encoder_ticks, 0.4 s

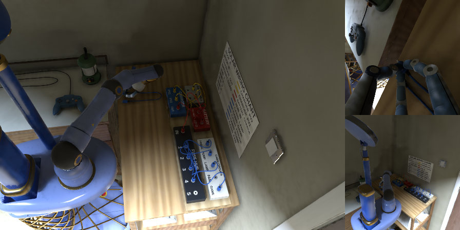R joints -59 80 -28 43 -118 -97 -141, 291 504 819, -72 8 -69, 69 -8 -72, 6, tips 0 -7 143, 12 3 146, -12 3 146. Torso joints 528. Base. Camera 350 -536 2098, 12 55 -83, 99 -15 4
1374,2956,1734,2537,706,939,447,6,0,-7,143,12,3,146,-12,3,146,528,0,0,2048

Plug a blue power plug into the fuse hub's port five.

1369,2928,1731,2554,701,926,452,0,0,-2,140,-9,-4,133,9,-5,133,528,0,0,2048
